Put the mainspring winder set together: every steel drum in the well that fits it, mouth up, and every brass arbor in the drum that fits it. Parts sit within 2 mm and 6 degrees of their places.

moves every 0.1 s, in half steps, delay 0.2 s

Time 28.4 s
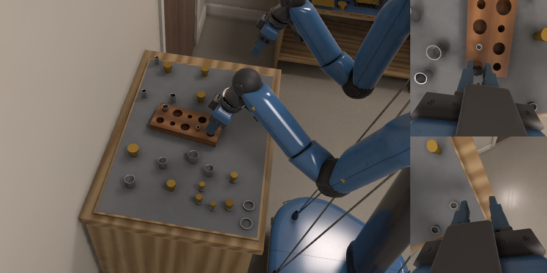C552 R552744535468594513539500592040e625736491 L515754459467593515541500591021e589730401

L504506498502500499500
L502502499500500496500
L500504500496498491500
L500508500495488489500
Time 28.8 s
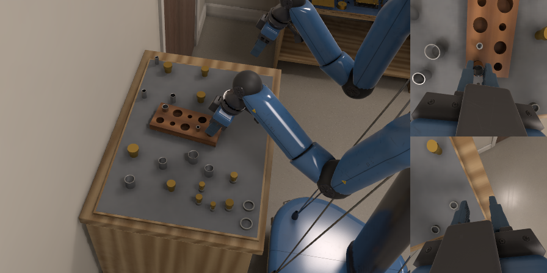C552 R552744535468594513539500592040e625736491 L515756459467593515541499591021e590731401

L500508500497478490500
L500512500497474490500
L500518500497474488500
L502510499498484492500
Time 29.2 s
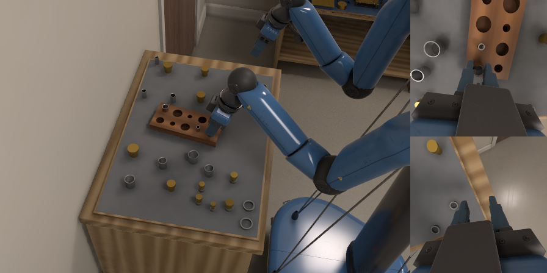C552 R552744535468594513539500592040e625736491 L515757459472595510533500595021e587729403

L502502499
hold
hold
L502500499499500498515
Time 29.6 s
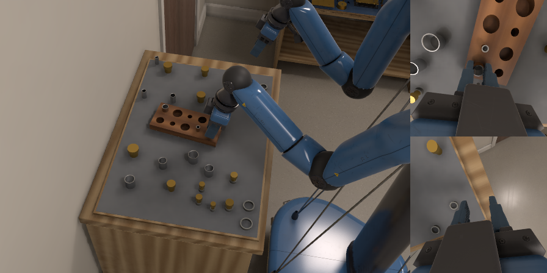C552 R552744535469594513539500592040e625736491 L515759459476597506521500598021e585728405

L502500499499500498506
hold
hold
hold
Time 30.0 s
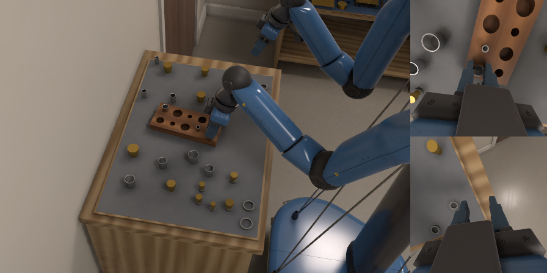C552 R552744535468594513539500592040e625736491 L515759459476597506521500598021e585728405

L500498500
hold
hold
L499486498
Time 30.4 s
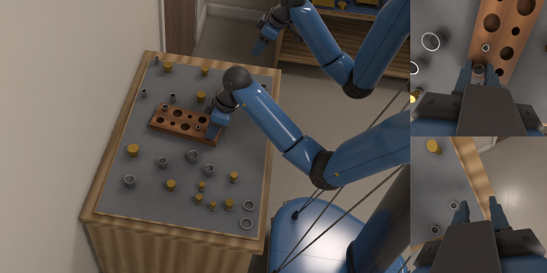C552 R552744535468594513539500592040e625736491 L515759459476597505521500598027e585728405

L496464497
L482456486500502500500
L456468466500508500500
L434482452500512500510
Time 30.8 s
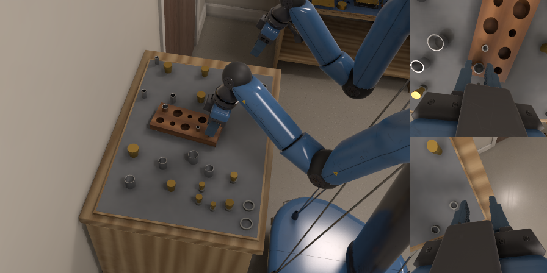C552 R552744535468594513539500592040e625736491 L513753457476597506521500598027e583727406

L426494445500514500500
L425498443500516500500
L427500442498516501500
L429500446498516501500
